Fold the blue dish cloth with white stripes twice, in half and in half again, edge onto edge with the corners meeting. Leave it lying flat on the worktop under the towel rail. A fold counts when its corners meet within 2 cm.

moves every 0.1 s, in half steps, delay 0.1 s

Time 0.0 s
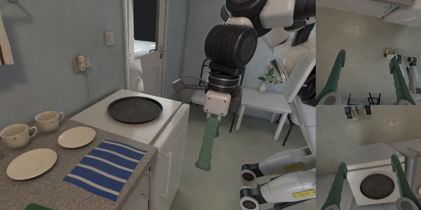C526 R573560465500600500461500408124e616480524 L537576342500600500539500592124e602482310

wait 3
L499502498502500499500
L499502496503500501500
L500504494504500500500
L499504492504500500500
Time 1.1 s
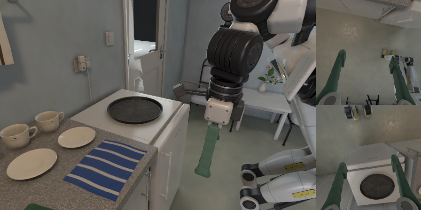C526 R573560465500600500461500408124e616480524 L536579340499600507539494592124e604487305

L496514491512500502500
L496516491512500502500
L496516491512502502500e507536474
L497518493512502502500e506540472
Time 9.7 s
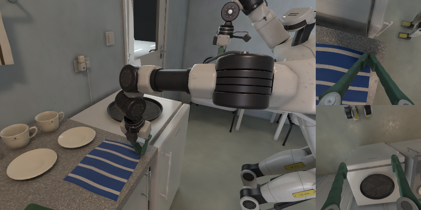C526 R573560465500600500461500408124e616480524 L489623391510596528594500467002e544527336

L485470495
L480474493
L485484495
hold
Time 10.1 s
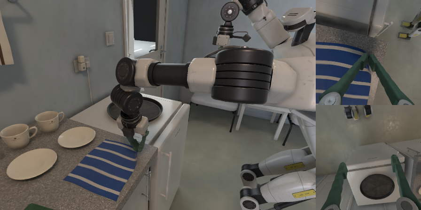C526 R573560465500600500461500408124e616480524 L486617390510595528594500467002e543525338

hold
hold
L483494494499500503500
L463488487500500506500
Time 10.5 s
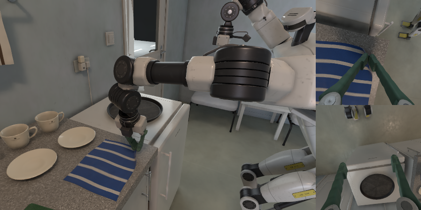C526 R573560465500600500461500408124e616480524 L485617390510596528594500467002e543524339

L441488482499498509500
L423490479498498512500
L414494484498498512500
L412498490498498512500e475506579
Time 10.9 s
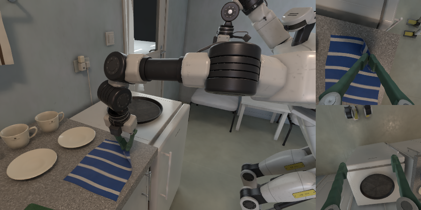C526 R573560465500600500461500408124e616480524 L468614386502596528594507468002e539525350

L413500498496498512500e476516591
L416498505496498512500e476528591
L432496529e484530586
L456494552500500506500e488532573
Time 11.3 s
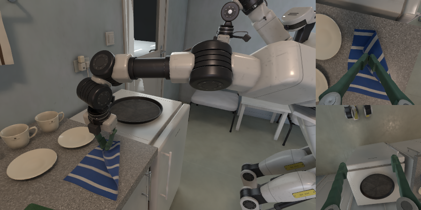C526 R573560465500600500461500408124e616480524 L452614386496596526594513469002e534530371

L479494562501500504500e498526559
L494498556e499508537
L504502543e503498518
L505500530e502496510
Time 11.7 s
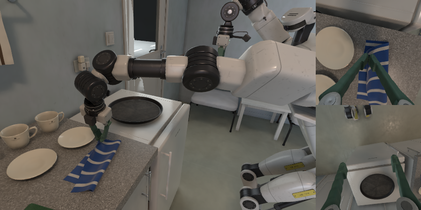C526 R573560465500600500461500408124e616480524 L449613400494596527594514469002e533533380

L504500516
hold
L501500502502500499500
hold
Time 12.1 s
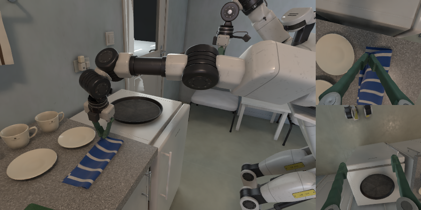C526 R573560465500600500461500408124e616480524 L450613402494596527594514469002e533533381

hold
hold
L499508503
L498518505
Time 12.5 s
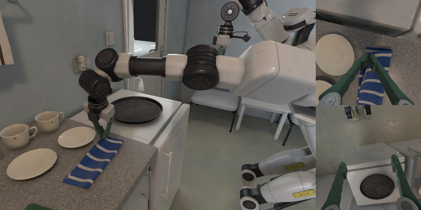C526 R573560465500600500461500408124e616480524 L449613402494596527594514469002e533533381

L498526507
L497530510
L498528507
L500524504
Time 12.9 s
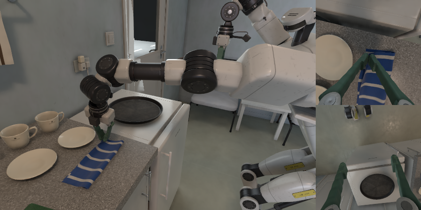C526 R573560465500600500461500408124e616480524 L449620404495596527594514469002e533538382

L499514503
hold
hold
hold
L499498498500500500511
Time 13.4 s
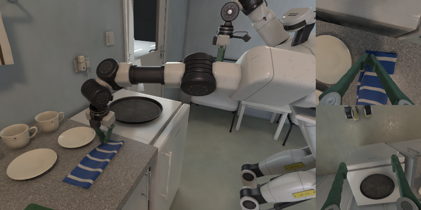C526 R573560465500600500461500408124e616480524 L449621404495596527594514469002e533539382

L499498498500500500520
L500496500
L501492502500500500524
L500482500
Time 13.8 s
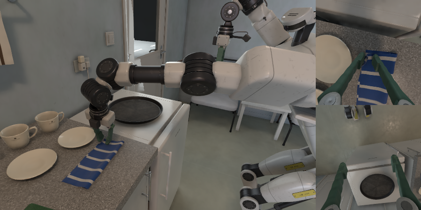C526 R573560465500600500461500408124e616480524 L449620404495596527594514469029e533538382

L500472500500502500526
L500464496498510505500
L501460491495522509500
L500460485491542514500
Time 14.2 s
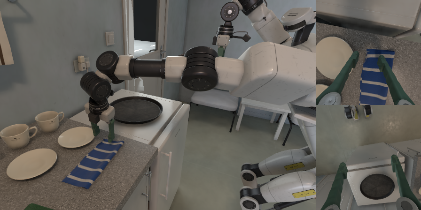C526 R573560465500600500461500408124e616480524 L449613403493596526590517461055e533532381

L500466478488558518500
L500470468487564520500e506468478
L501476463485566521500e507478480
L500482461482568520500e505482481
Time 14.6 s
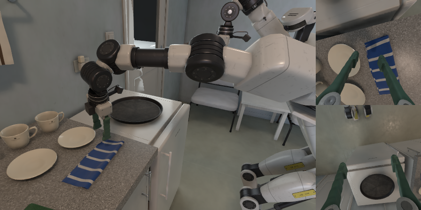C526 R573560465500600500461500408124e616480524 L449606396489597519553522418055e535524375

L499486460481568518500e506486483
L500490457481568516500e505490481
L499492455480566514500e504490477
L499494455479566513500e504488473
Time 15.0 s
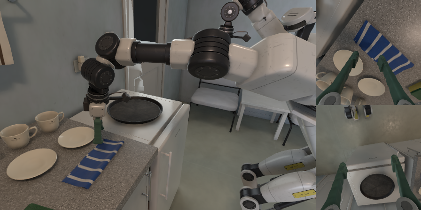C526 R573560465500600500461500408124e616480524 L449603387485598513509514401055e536521370

L500496457481566512500e504496473
L501498465484554508500e503498475
L499500475488538507500e504496483
L500500489493520503500e501500491
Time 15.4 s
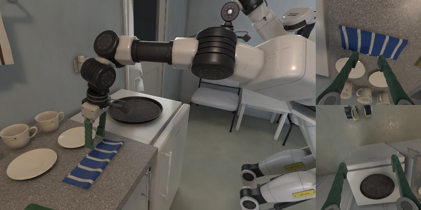C526 R573560465500600500461500408124e616480524 L449603379482598507467501406055e537520364

hold
L500500500
hold
L499504498500500500473
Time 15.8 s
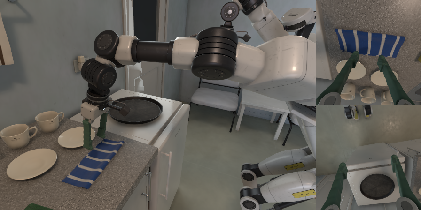C526 R573560465500600500461500408124e616480524 L449603379482598507466500406055e536520364

L497518499499500498500
L496536500499500496500
L494556502498498494500
L494566500497498493500
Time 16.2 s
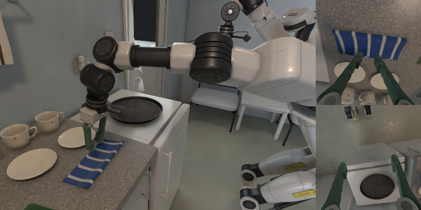C526 R573560465500600500461500408124e616480524 L448610379484599506467500406028e535526369

L496558500497500493500
L498542501
L500530500
L499524498
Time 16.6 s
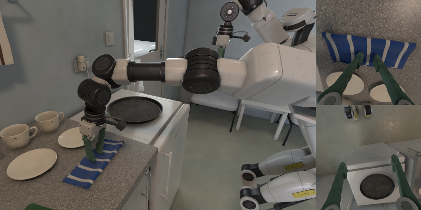C526 R573560465500600500461500408124e616480524 L447621379488599505466500406028e533535375

L499518498
L498512501
hold
L500508500499500498500
